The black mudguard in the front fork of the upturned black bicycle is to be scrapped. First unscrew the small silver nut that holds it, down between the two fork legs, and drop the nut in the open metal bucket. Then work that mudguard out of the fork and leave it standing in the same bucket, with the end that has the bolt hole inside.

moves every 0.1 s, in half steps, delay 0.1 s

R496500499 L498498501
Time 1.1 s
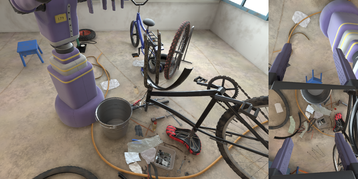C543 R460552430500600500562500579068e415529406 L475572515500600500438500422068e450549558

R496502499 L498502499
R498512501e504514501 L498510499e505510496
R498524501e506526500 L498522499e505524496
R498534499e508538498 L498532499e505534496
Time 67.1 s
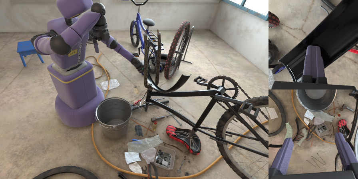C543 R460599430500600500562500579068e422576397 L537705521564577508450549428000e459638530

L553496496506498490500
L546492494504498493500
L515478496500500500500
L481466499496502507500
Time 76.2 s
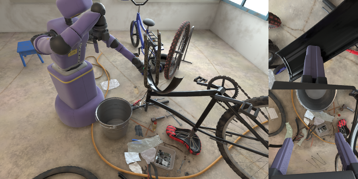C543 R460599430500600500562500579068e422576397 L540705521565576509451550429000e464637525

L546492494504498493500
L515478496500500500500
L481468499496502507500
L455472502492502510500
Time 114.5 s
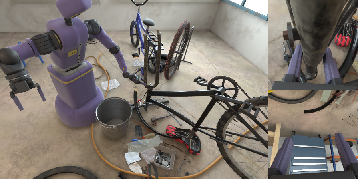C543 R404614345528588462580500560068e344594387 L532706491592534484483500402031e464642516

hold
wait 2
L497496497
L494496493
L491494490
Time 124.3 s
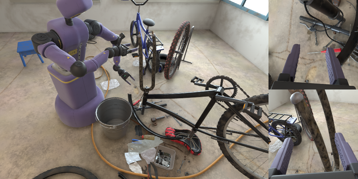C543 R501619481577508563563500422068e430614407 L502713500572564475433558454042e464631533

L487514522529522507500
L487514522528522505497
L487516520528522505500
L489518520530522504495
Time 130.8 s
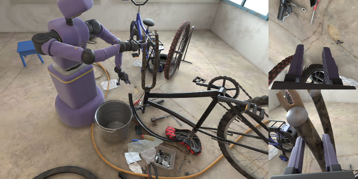C543 R520616490581510558558502419029e438607425 L493732517550587503427540555030e467635525

R500484492506504500500
R503480487506506500500
R504478484507506502500
R504476484507506502500
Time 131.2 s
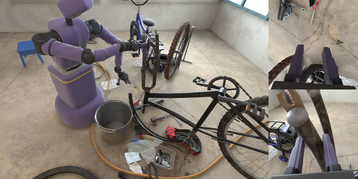C543 R520615489582510557557503418029e439606425 L493732517550587503427540555030e467635525

R504478484
R504478484506506500500
R504478484
R504478484507506502500
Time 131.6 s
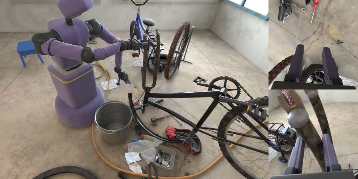C543 R522613488583510555555504417029e439604425 L493732517550587503427540555030e467635525

R501482487
hold
hold
R497486490 L497484488496488507500
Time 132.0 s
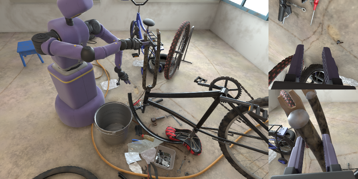C543 R523612486584511554554505416029e439603425 L493732517550587503427540555030e467635525

R499484490 L496472476490478515500
R501482487506504500500 L494472471488476518500
R501482487 L493478469488476516500
R501482487506504500500 L494484464488478516500
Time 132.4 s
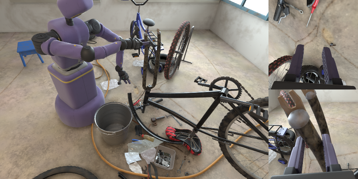C543 R523611486584511554553505416029e439602425 L492728513541591504417536543030e470630527

R501482487 L495488460488478516500
R501482487506504500500 L494494456488478516500
R499482488 L493500452490480515500
R499482488504506501500 L493502452489480513500
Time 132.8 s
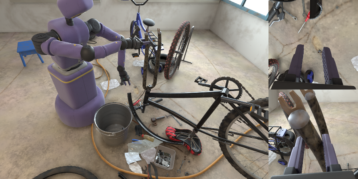C543 R524610485584511553552506415029e439601424 L492726504530595501407529525030e473628525

R501482487 L492502455489480513500
R501482487506504500500 L491502453489480513500
R501484487 L492502455491482513500
R499484490 L495500472494490508500
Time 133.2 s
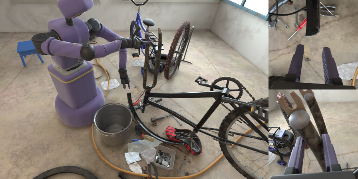C543 R524609484585511551551507414029e439600424 L491727494520598497402520508030e475630520

L497498490
hold
L496496501
L496498501498498499500
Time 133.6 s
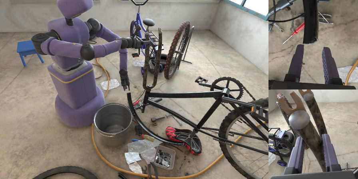C543 R525608483585511551551507414029e439599424 L490728490516599495401516503030e475631517

L496512501488496493500
L494526500476494488500
L493530498472494487500
L494530500476496490500
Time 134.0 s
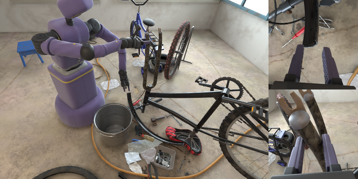C543 R525608483585511551551507414029e439599424 L490732490522596484403522497030e469636520

L498528501486498494500
L501526498495498495500
L503524495
L505524495
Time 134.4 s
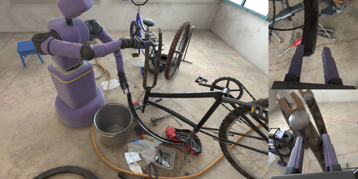C543 R525608483585511551551507414029e439599424 L490739489527593476404526494030e463643516

L504524493500500500500
L504520493
L501508496
hold
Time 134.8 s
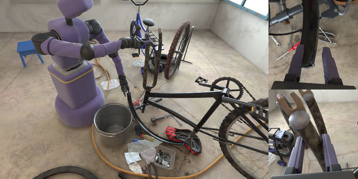C543 R525608483585511551550507414029e439599424 L492744488526593475404525494030e460647507

hold
hold
hold
L494494502500500500470
hold
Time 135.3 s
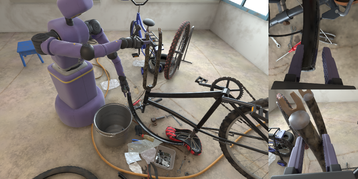C543 R525608483585511551550507414029e439599424 L492745488526593476404526494029e459648506

hold
hold
R496488493
hold
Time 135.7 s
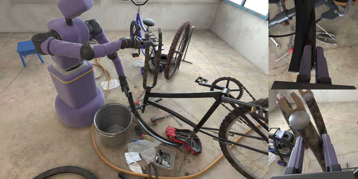C543 R525608483585511551551507414029e439599424 L492745487526593476403525494006e459648506

hold
hold
hold
R493492498 L501484498501500498500
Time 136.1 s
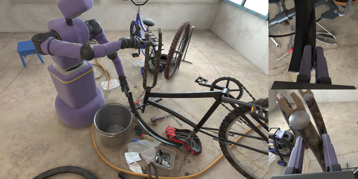C543 R525608483585511551551507414029e439599424 L492745487526593476403525494006e459648506

R488498503504500499500 L499478498506498498500
R488502508503496497500 L498476499508498500500
R489502507503496497500 L496476499509498502500
R488502508503496497500 L496476499507498502500
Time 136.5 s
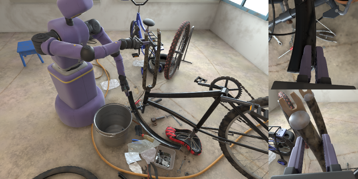C543 R523611486584511553553505415029e439602425 L492741487525595481403525494006e466643510

R488502508503496497500 L496478501509498502500e527480493
R488502509504496499500 L498478499509498502500e525480487
R488500509502496499500 L498478499508498500500e522482490
R486494510501496498500 L496478499506498500500
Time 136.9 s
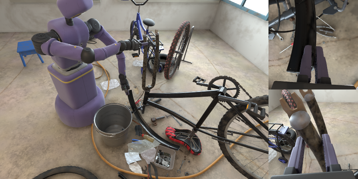C543 R521614488582511556556503417029e439605425 L492737486524596488403524495006e471638510

R486494510503496497500 L498478499507498502500
R486496510503496497500 L498478499507498502500
R486500516504494499500 L496478499506498500500
R487502520504492499500 L498480499506498500500
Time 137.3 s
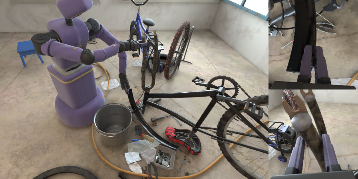C543 R519615488582509556556502417028e438606424 L492733486523597493403523495005e475634509

R487504526502492499500 L498480501505498503500
R486506531502490499500 L498480501505498503500
R499494502500500500500 L498500501500500500500
hold
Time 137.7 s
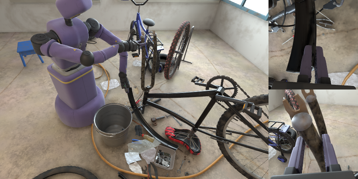C543 R518615489582508557557500418028e438608424 L491731486521598496402521495005e477632509

L498500501498500499500
L497494497
R500494492 L498496494
R502494493
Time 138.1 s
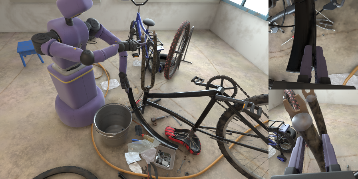C543 R518615489582509557557499418028e438607424 L491731486522598496402521494005e476633509

hold
R498496492
R493498489
R491498490504502499500
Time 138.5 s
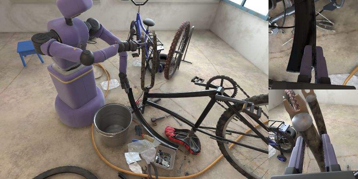C543 R518615489582509557557499418028e438607423 L492731486522598495402521495005e476633509

R491498490
R491498490504502499500
R491500490
R489500489504502499500
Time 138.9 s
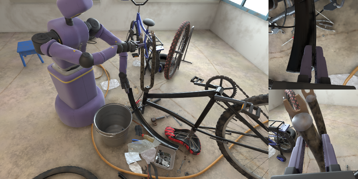C543 R515616488582507557557498418028e437610421 L492731486522598495402521495005e476633509

R487500489
R489500491504502501500
R489500489506502500500
R489502489
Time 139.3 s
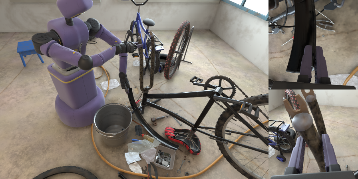C543 R514616487582506557557498418028e436612419 L492731486522598495402521495005e476633509

R485504490504500501500
hold
R490504494
L498496501
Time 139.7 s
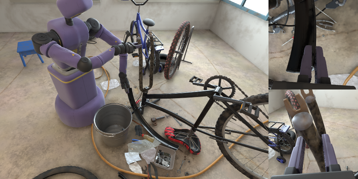C543 R512616486582504556556498418028e435614418 L492731486522598495402521495005e476633509

hold
R493508496503500503519
R494508493
R496506493501500504500
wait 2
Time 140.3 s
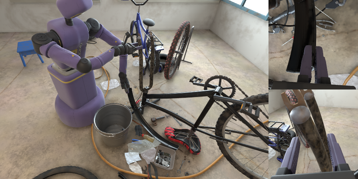C543 R512618485583504556556499417047e434615417 L492731486522598495402521495005e476633509

R483496490
R460494474
R447496458
R446498448500500500505
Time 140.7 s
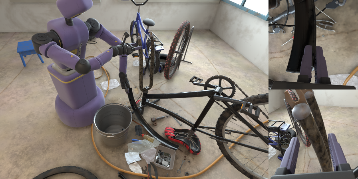C543 R507617481583505556556500417047e431615409 L492731486522598495402521495005e476633509

R452504438499500502500
R459510426497500505507
R470520415495500505500
R479528408496500507503
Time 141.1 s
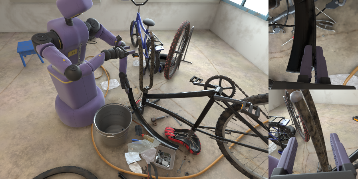C543 R498618469583507556556500417054e424614398 L492731486522598495402521495005e476633509

R484532403494500510500
R487532400492500510500
R489534399492500510500
R489534399494500510505
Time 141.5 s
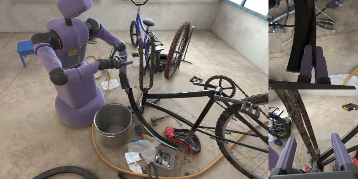C543 R495625448582515556556500417057e412611387 L492731486522598495402521495005e476633509

R489534399495500512500
R487534400493502512500
R487532400492502510500
R488532402492500510504
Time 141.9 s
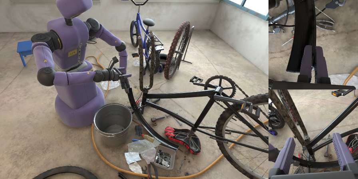C543 R493633426580524554556501417062e404606381 L492731486522598495402521495005e476633509

R488534402492500510500
R488534402492502510503e504494501
R488534402492502510500
R488532404492502510500
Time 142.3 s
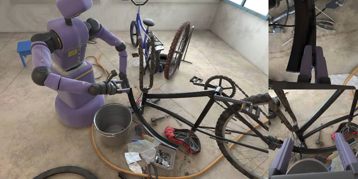C543 R490642401578534553556501417068e401604379 L492731486522598495402521495005e476633509

R490524434496502507500
R495510474
hold
hold
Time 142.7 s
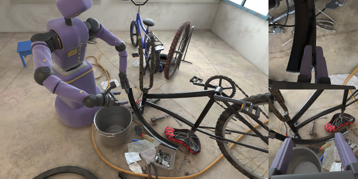C543 R489646389577538551555501416068e403605380 L492731486522598495402521495005e476633509

hold
L495472497507500502500
L493448496514498506500
L490440494517498508500
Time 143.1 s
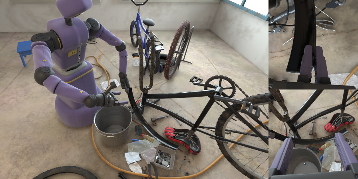C543 R489646389577538551555501416068e403605380 L491727485520598499402520495005e479628509

L490442494515498508500
L490442494515498508500
L492440494517498508500
L492440492514498506500
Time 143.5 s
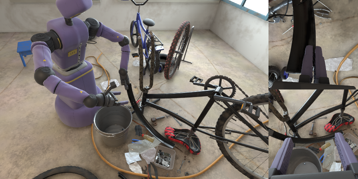C543 R489646389577538551555501416068e403605380 L489716484514599510401514496002e483622510

L492440492512498507500e516468491
L494440491513498509500
L493440489513498509500
L493442489512500507500
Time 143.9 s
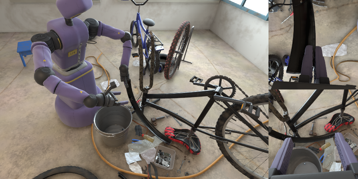C543 R489646389577538551555501416068e402605380 L488703482506598521400507496003e486614509

L493442489512500507500
L493440489513498509500
L493438489511498509500
L493440489511498509500
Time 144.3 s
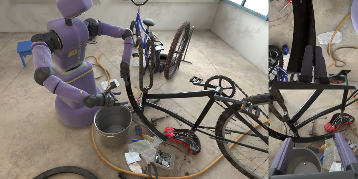C543 R489646389577538551555501416068e402605380 L487691480498595531400500495003e488609508

L495444489511498509500
L496464493507498504500
hold
hold
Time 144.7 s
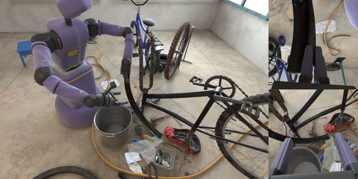C543 R489646389577538551555501416068e402605380 L485680478491592539400493493003e489605507

hold
hold
hold
hold
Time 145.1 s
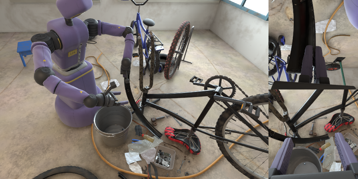C543 R489646389577538551555501416068e402605380 L485680478491592539400493493003e489605507

L493476498503498503500e503488489
L488456495506496509500
L488448495509496510500
L488448495509496510500
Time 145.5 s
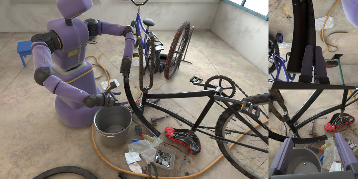C543 R489646389577538551555501416068e402605380 L484676478486590541401489491003e490602506

L486450495509496510500
L486450495509496510500
L488454495507498511500
L491458496507498511500
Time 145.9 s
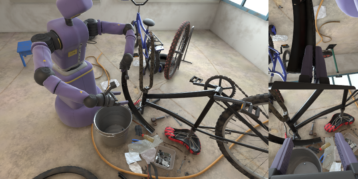C543 R489646389577538551555501416068e402605380 L482665476477585547403481487003e490599505

L491462498507498511500
L493468498505498511500
L493472498505500509500
L493472498504500505500
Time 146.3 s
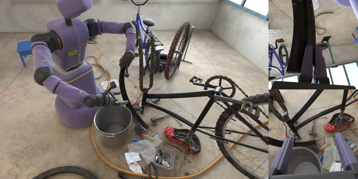C543 R489646389577538551555501416068e402605380 L480657476468580551405472485003e490597504

L496470499504500505500
L496470499502500506500e501486487
L496470499501502504500
L496470501
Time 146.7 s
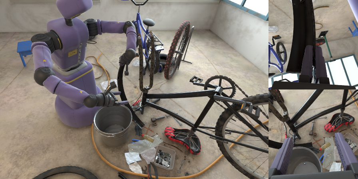C543 R489646389577538551555501416068e402605380 L479650475463576553407466484003e490594503

L496472501500502500500
L496474501
L496482501
L498494501500500500500
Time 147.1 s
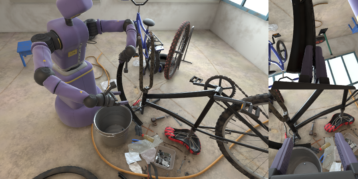C543 R489646389577538551555501416068e402605380 L479645475463576554407465485003e490592503

L498498501
hold
hold
hold
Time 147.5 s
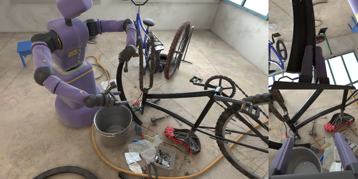C543 R489646389577538551555501416068e402605380 L479644475463575554407465485003e490592503

hold
L496498501
hold
hold
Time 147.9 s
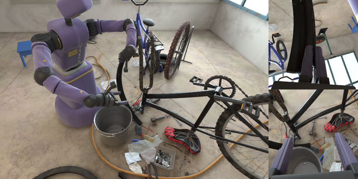C543 R489646389577538551555501416068e402605380 L478644475463575554407465485003e490592503

hold
hold
hold
R497494503 L498494501
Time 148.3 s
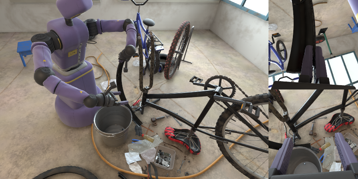C543 R489646389577538551555501416068e402605380 L478645475463575554407465485003e490592503

R499486502e508498508 L498488501e498492492
R499478502e508494512 L498478501e496482493
R497470503e506490515 L498470501e494472491
R496462501e506482515 L498462501e494464491
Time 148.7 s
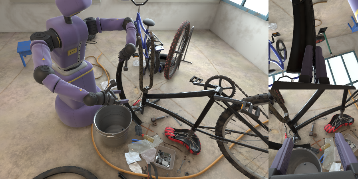C543 R489642389577538551555501416068e402603381 L478640475463575554407465485003e489588503

R496454501e506476515 L498454501498500499500e492460494
R497446503498500501500e506470515 L498446501e492456494
R497448503e509468516 L498448501e492456492
R497452503e511470518 L498454501e493460489
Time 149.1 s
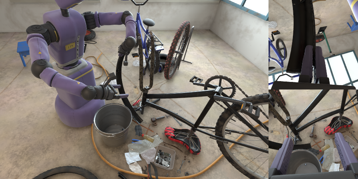C543 R489632389577539551555501416068e401597383 L478631475463576553407465486003e488580504

R497458503e512472520 L498458501e493460489
R497458503e514470519 L498456501e491458490
R497458503499500498500e514470519 L498458501499500498500e493462489
R494458502e514470519 L498458501e493462489
